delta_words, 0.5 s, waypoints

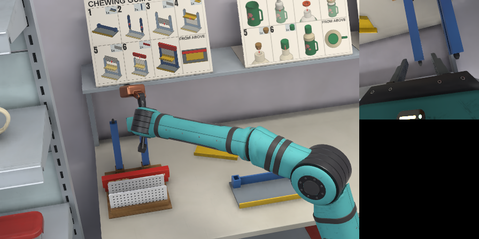R -171 923 1396, -16 54 82, -98 0 -19, 60. Camera 1168, -2 55 84, 100 4 0

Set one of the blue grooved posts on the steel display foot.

R left 7 down 20 away 40
